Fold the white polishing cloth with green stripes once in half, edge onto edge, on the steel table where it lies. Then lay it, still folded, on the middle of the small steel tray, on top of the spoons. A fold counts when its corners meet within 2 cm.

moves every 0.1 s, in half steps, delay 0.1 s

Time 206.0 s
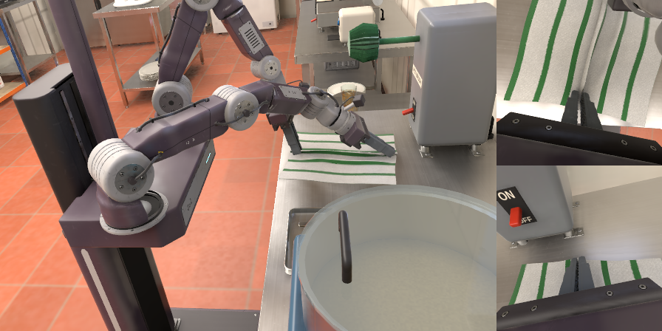C532 R580661507578563495493500400002e478599474 L516662524525596494473501404008e465542527

hold
R499488494512502503500 L499488497
R500474493526504508500 L501472496
R500460493533504508500 L501460496
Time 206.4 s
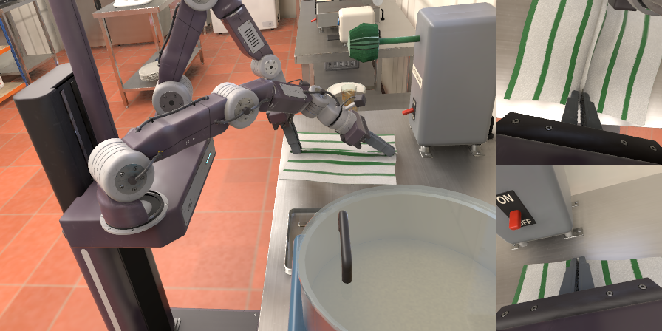C532 R580659507577564498492506400002e478597474 L517661524525597493473500404008e465542526

R497456493535504509500 L498456496
R497456493535504509500 L497456498
R499456494536504507500 L501458498
R499456494536502507500 L501456498502500501500
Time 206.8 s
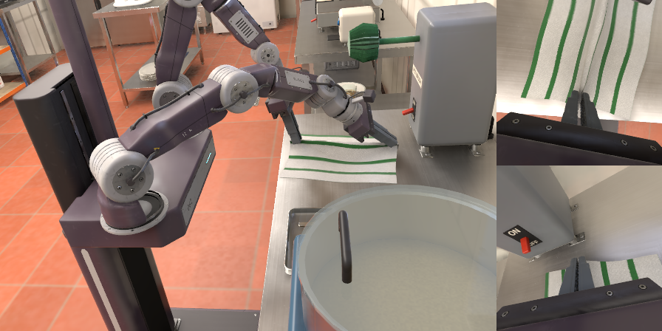C532 R581651506573568512488530405002e479585468 L517652524525596493473501404008e457539526

R499454494536502507500 L499452497
R499448494537500506500 L501448496
R500440493537498506500 L502442497
R503428492537498506500 L502428497501500503500
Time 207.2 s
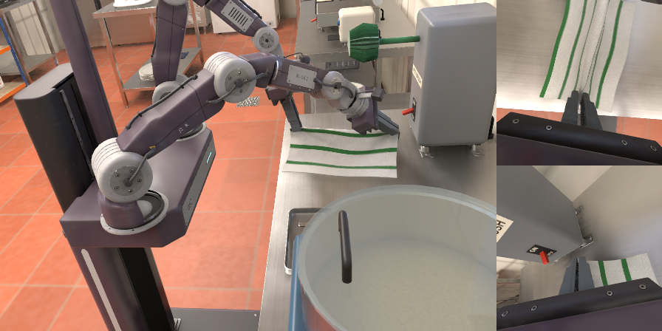C532 R581641505570565529485553417002e479576460 L517641524525597494473501404008e450537525

R503416495534496506500 L502416494
R504406493526492508500 L502410489501500503500
R502410489516490508500 L501416484
R497452476498492511500 L500456471501500503500
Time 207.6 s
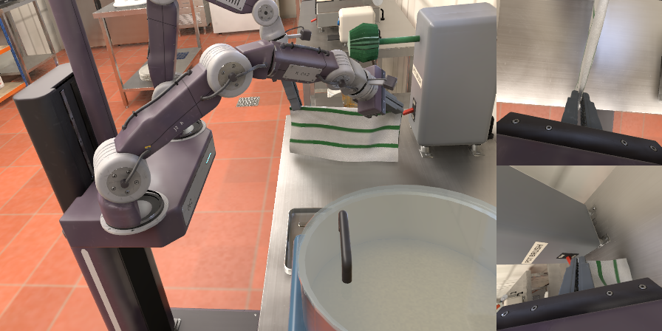C532 R582623504565561545484569429002e478569453 L518624522524597494473501404008e443536525

R494504462478496514500 L495504458
R492538451468500515500 L490540450
R488550443465502513500 L486554445499500502500
R482554437464502510500 L481556434
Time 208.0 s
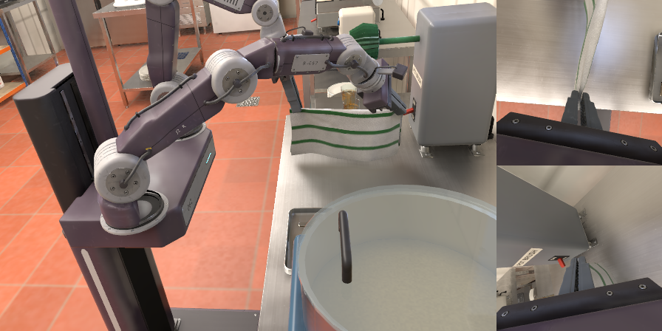C532 R581625495558573536479555419002e481572451 L517626514522597495474501404008e443536524

R478556429464500510500 L477554427
R475554423466500511500 L476554421
R474554420468502512500 L475556418
R476558421469502510500 L477558419
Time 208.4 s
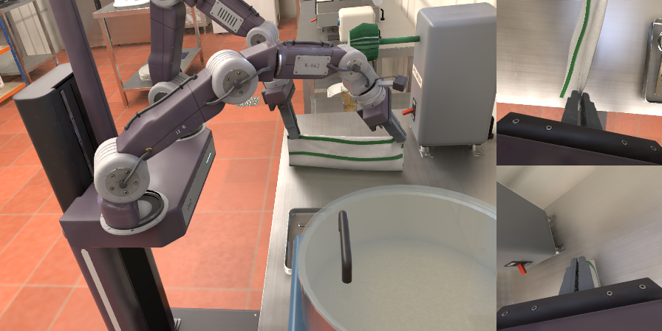C532 R577637480552584516476532408002e481572451 L513637498522597495474501403008e447536520

R477562424472500510500 L477562424
R478566429473500508500 L477566427
R479568435474500507500 L478568432496500499500
R480562443477500506500 L480564441
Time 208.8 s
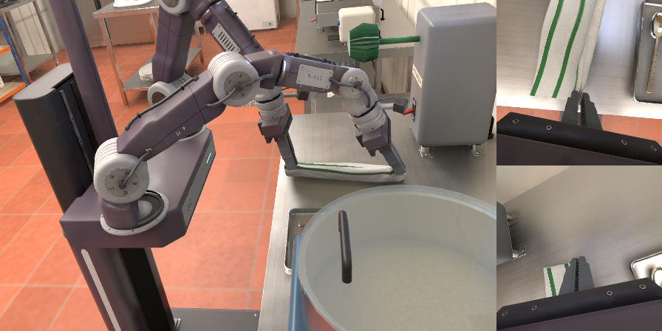C532 R573651465547588498474512404002e482573449 L509651483522597496474501403008e455539512

R484550453482500505532 L483554450497500498526
R489528473489502502500 L490532469
R494510491494502501500 L493510488497502501500
L496500499
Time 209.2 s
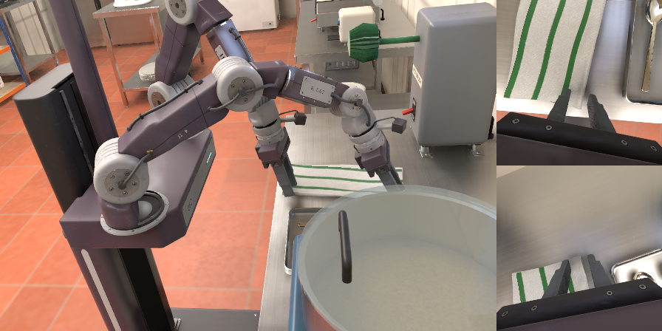C532 R570660457544589489474501403034e483575449 L507660474523597495474501403034e460544503

R498494503 L497496501
R499482502 L498484499
R498470499 L498470499
R498476499 L497476501
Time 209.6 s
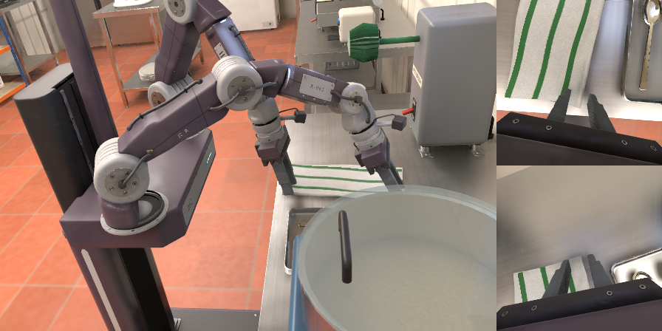C532 R571658457544589488474500404034e483575449 L507658474522597494473500404034e460543504

hold
hold
hold
R497498501
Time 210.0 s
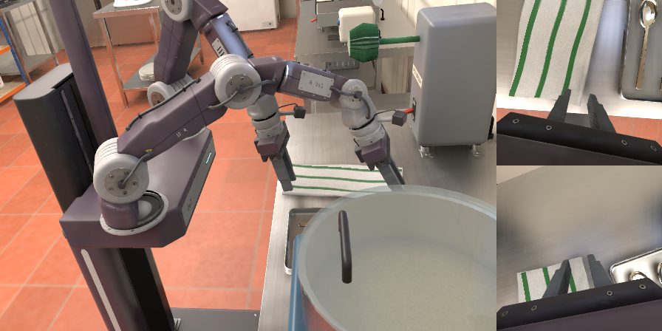C532 R571656457544589488474500404034e483574449 L507656474522597494473500404034e458542505

hold
hold
L499500502
R498498499
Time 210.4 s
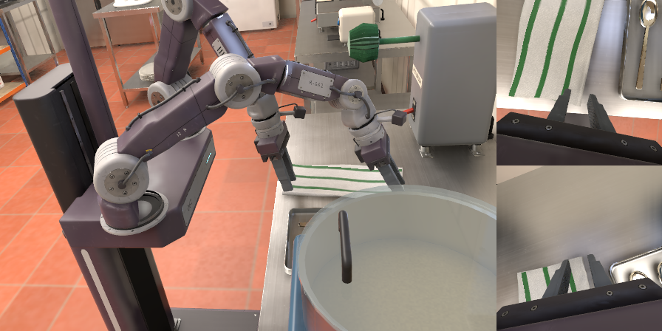C532 R570656457544589488474500404034e482574449 L507656474522597494473500404034e458542505

hold
hold
R498500499500500500492 L497500501501500498492
R500508493504502498500 L498508499506502499500
R501518488508504498500 L499518494508504498500
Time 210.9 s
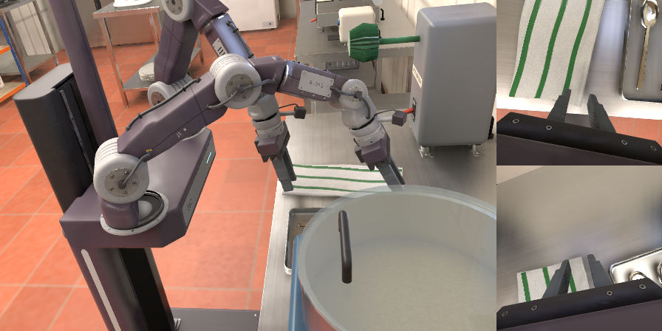C532 R571656457544589488474500404034e483574449 L507657474523597494473500404034e458542505

R499524490 L499522494507502497500
R499520494 L499524497
R498508499501500498500 L499522502
R497502501 L497516501
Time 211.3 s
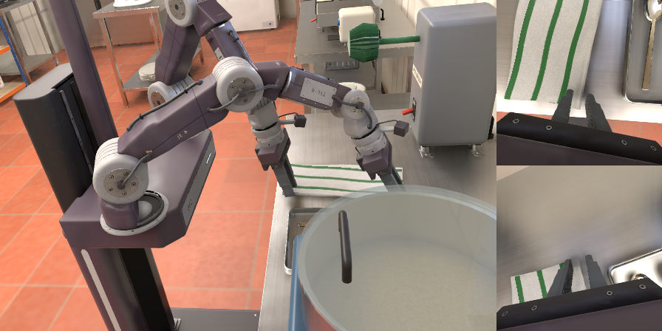C532 R571660455544589491472504404026e483575447 L507661474523597498472505404026e461545501

R497502501 L496510502
hold
R500500500 L497508501
hold
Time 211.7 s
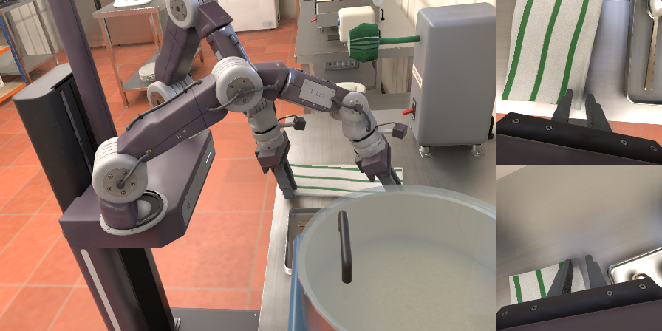C532 R571661455545589491472504404026e484575447 L507662474524597498472505404026e462545500

hold
hold
hold
R500504500 L497506501
R500506500 L497504501
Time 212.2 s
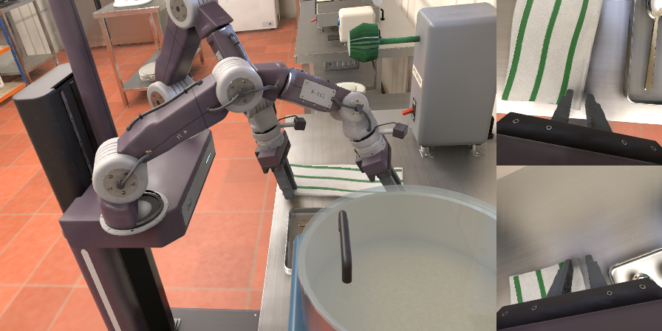C532 R571661455545589491472504404026e484575447 L507662474524597498472505404026e462545500

hold
R497500501
hold
hold
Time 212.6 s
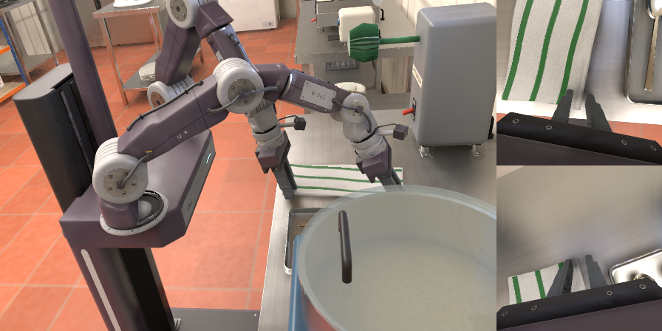C532 R571662455545589491472505404026e484576447 L507662474524597498472505404026e462545500

R497502501 L497502501
R497504501
hold
hold
L499504502
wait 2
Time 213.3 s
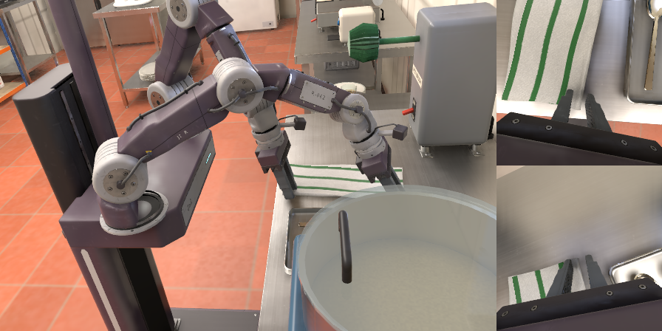C532 R571662455545589491472505404026e484575447 L507662474524597498472505404026e462545500

hold
R499504502502500501500 L498504503502500501500
R499504504503500499492 L498504506503500499493
R500504507503500499500 L499502509504500498500
R501502510506500499485 L501502510506500499490
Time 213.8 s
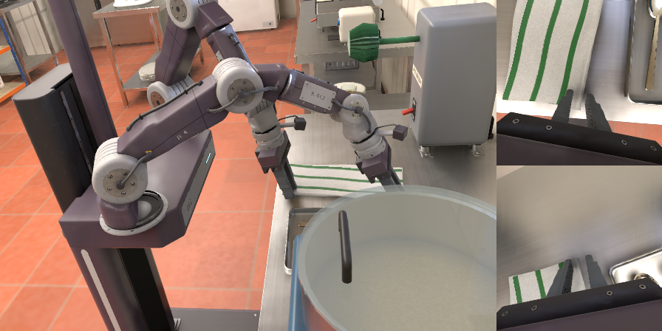C532 R571662455545589492472506404027e484575447 L507662474524597499472506404022e462545500

R503502509506500499500 L502504508
R501502506506500499494 L502504508503500499494
R501504506506500499494 L502502508506500499494
R501504506 L500504507506500499500
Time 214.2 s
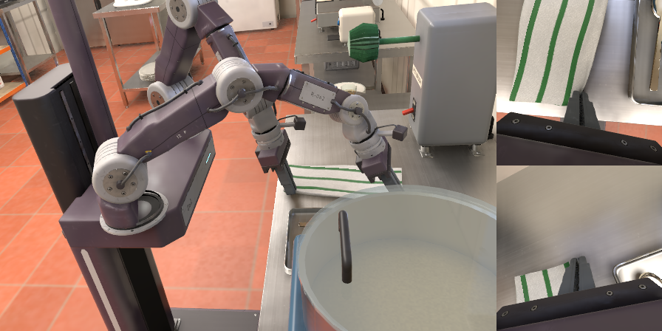C532 R571662457546589495472509404004e484575447 L507662475525597502472509404003e462546500

R499504504
L499502504
hold
hold
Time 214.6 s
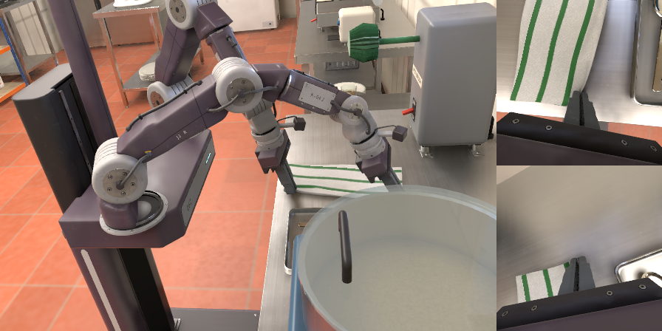C532 R571662458546589496472511405004e484575447 L508662476526597504472511405003e462546499

hold
R500468500498496499500 L499468502496500499500
R498432499496494499500 L498432499490500501500
R497406501494494498500 L495408497486498503500
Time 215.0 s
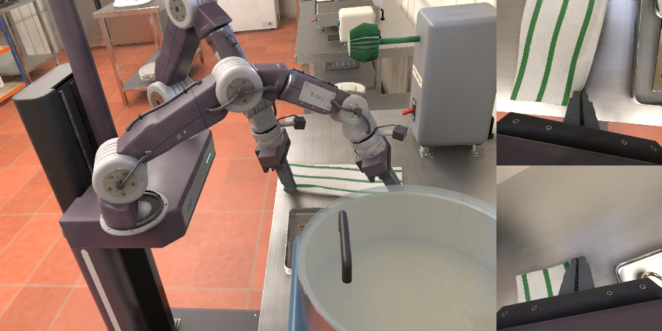C532 R572660457546589497473510404002e483574446 L508660476526597503472510405003e460545501

R494398501494492498500 L493400496486498503500
R497396498494492498500 L495398489486500503500
R497400493496492499500 L496400485486500503500
R498404489497494498500 L495404475488500504500
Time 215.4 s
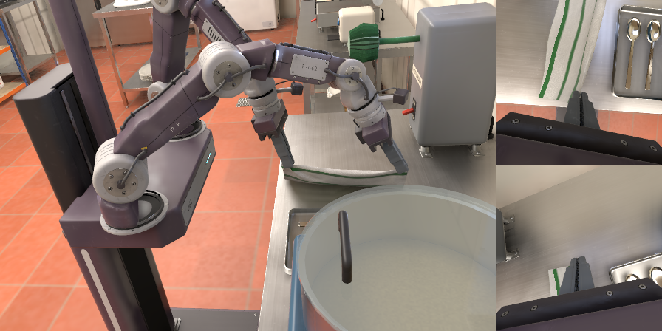C532 R571639457548588495478507403002e478566446 L507640475525597493473500404003e449538512

R494412484499494497500 L491412460489500502500
R488442468501494498500 L485442437488502499500
R486480449504494498500 L481478417485502497500
R486520438504496498500 L481518410483502496500
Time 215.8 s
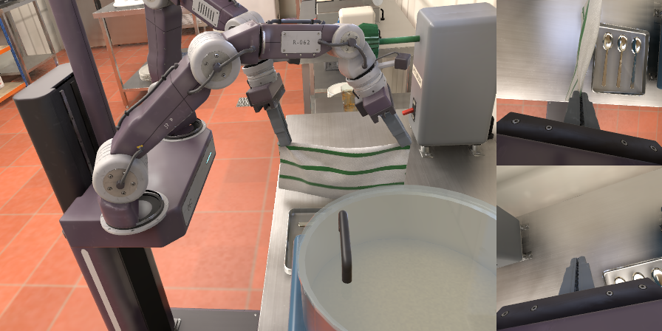C532 R570622454549587497483506402002e474560443 L506622467524596484472491404003e443536516

R487544433502496497500 L486544411484502494500
R486554428 L488554415484502492500
R485556422497498498500 L488554415483500489500
R487554419489498498500 L485556415485498490500
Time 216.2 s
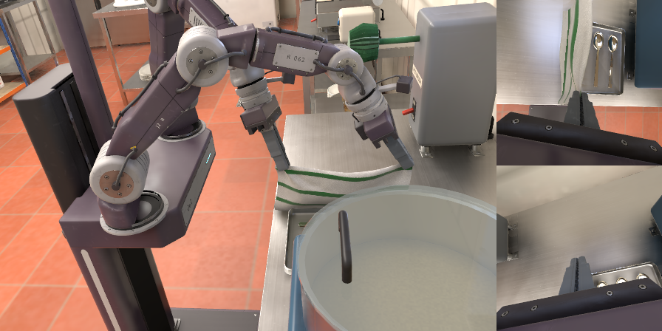C532 R568629439551586501487509401002e471556435 L503630448528593474471483406003e447538509

R486556421482500498500 L484556417486500493500
R488554429473502501500 L485554425486502495500
R490550440467502502500 L489552434489504498500
R490546450463504504500 L491546446492504502500
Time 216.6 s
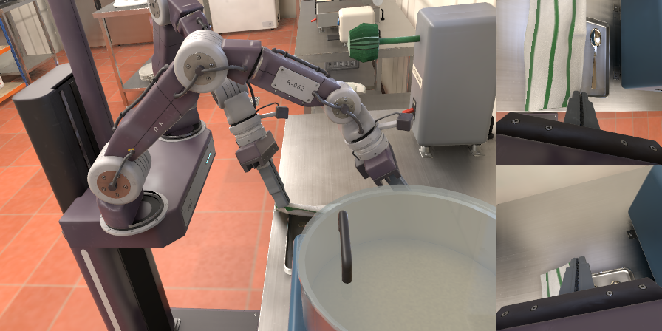C532 R565642422552585491487497401002e472557431 L501642431533588467470476408003e451543497

R492540458463504504500 L491542456493504503500
R495532465467504502500 L491534463493504503500
R497524472473502501500 L492528468496504502500
R497512486483502500500 L495516482497504501500
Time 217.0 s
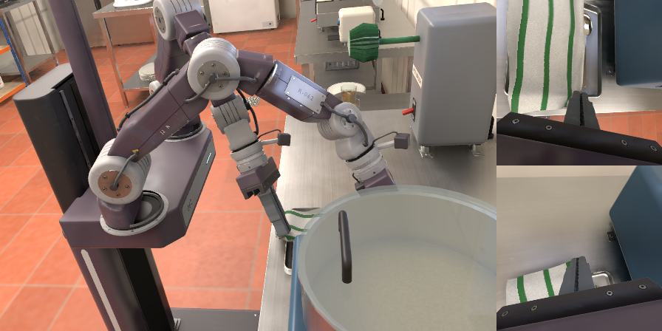C532 R564651413549582470486473405002e477561433 L500651421531587462468472409003e455549488

R499502497
L496500502
hold
hold
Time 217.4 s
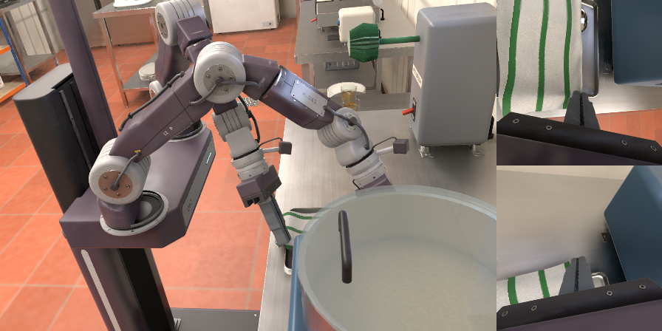C532 R564653411548580463485466407002e478563434 L499653418530587461467471410003e456551486

hold
hold
R498498503
R499500504
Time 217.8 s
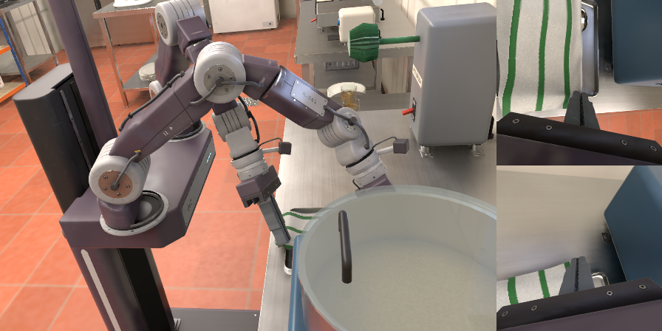C532 R564653411548579463485466407002e478563434 L499653418530587461467471410003e456551486

hold
hold
L499498502
hold
R496498502500500500522 L499498502500500500521
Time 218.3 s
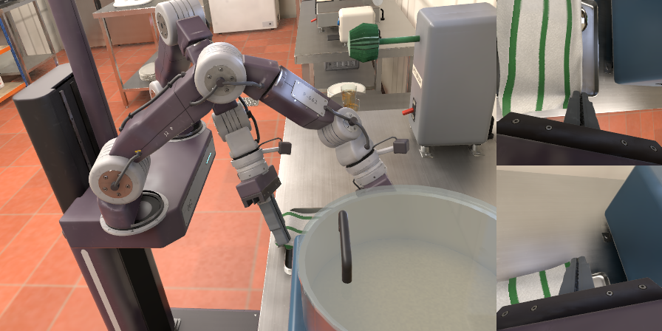C532 R564653411548579463485466407002e478563434 L499653418530587461467471410003e456551486

hold
hold
hold
R499480502499498497508 L499482502496498499508
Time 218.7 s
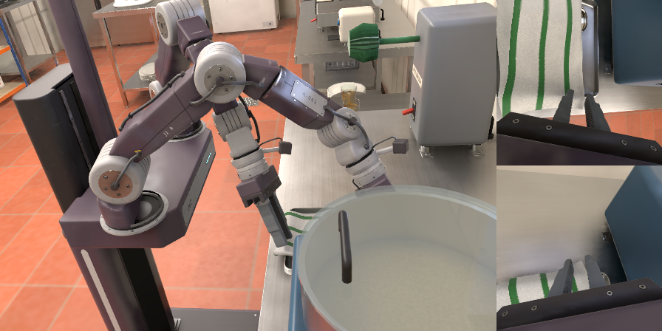C532 R564653411548580463485466407024e478563434 L499653418530587461467471410024e456551486

R499450502499496497500 L498452503489496498500
R497426512505494496500 L498428513489492495500
R499416531513494495500 L500420532493490493500
R502420547521494495500 L505422549498490492500
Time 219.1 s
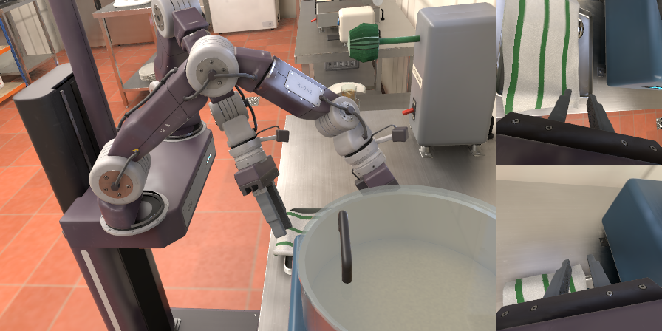C532 R564645412551579466487468406032e474558434 L500645419532584457469466411032e453546491

R507426561526492493500 L509426562501490491500
R510436564528492495500 L510436564504490491500
R507444561528492495500 L507446561506492492500
R504460544521494497500 L504460544506494494500
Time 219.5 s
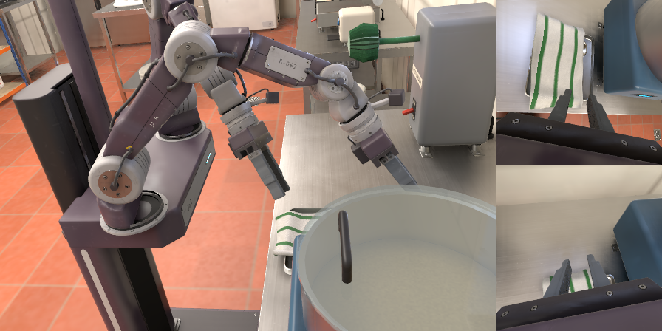C532 R565629423556581482491484402032e467552433 L501629431541582459473468409032e446539505

R503480521511496498500 L502482523
hold
L500500500
hold
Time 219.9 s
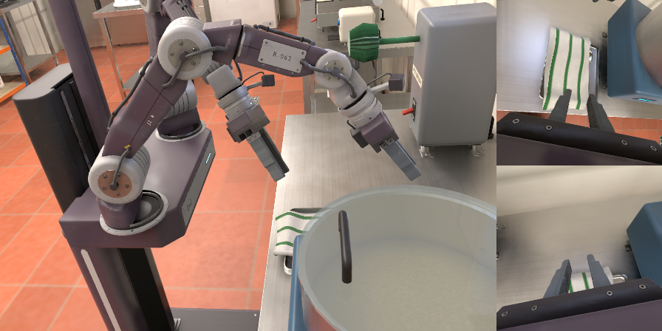C532 R566624429557581491494494400032e466551433 L502624437544582462475471408032e443537510

R496498502
hold
L496498502
hold
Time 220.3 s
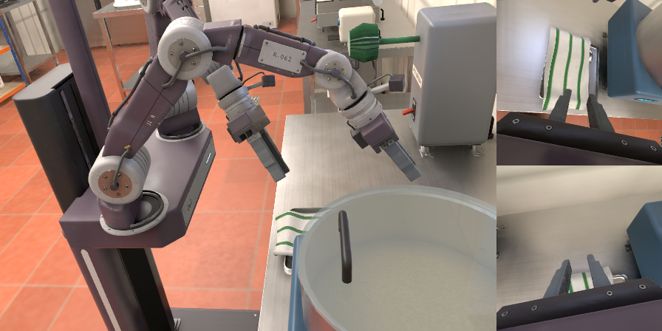C532 R566624429557581492494494400032e466551433 L502624437544582462475471408032e443537510

hold
L499498502
hold
hold
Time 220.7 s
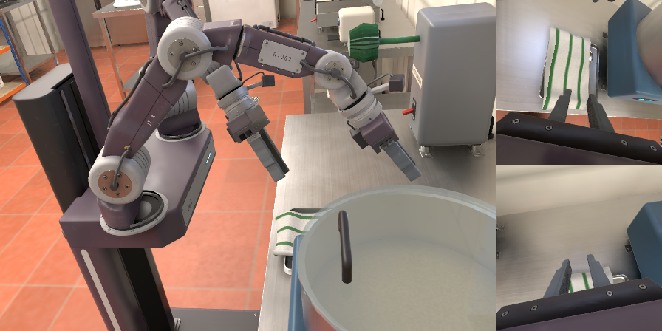C532 R566624429557581492494494400032e466551433 L502624437544582462475471408032e443537510

hold
hold
hold
hold
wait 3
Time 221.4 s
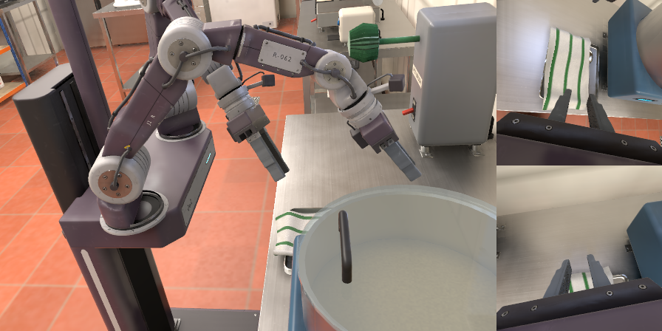C532 R566624429557581492494494400032e466551433 L502624437544582462475471408032e443537510

hold
hold
hold
hold
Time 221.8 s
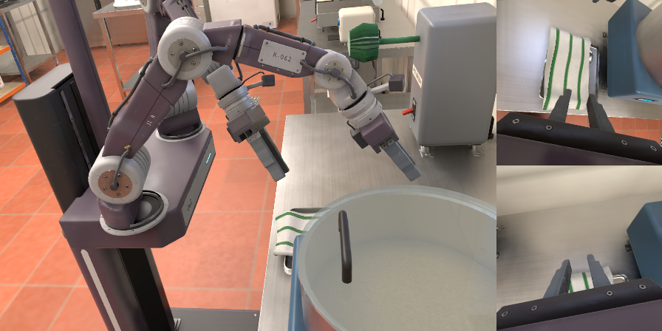C532 R566624429557581492494494400032e466551433 L502624437544582462475471408032e443537510

done
